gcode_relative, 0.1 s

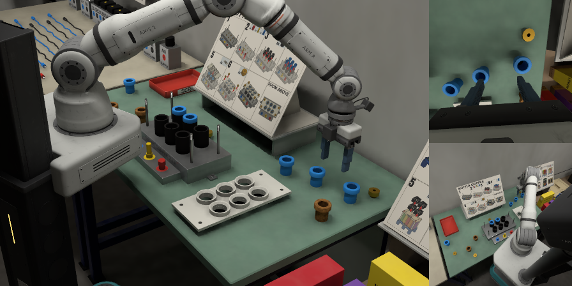R 428 -543 924, 0 1 -100, -33 -95 -1, 66. Base. Camera -820 -1070 1731, 70 52 -50, 60 -80 1

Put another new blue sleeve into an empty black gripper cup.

G91 G1 X-0.9 Y-17.3 Z-8.0
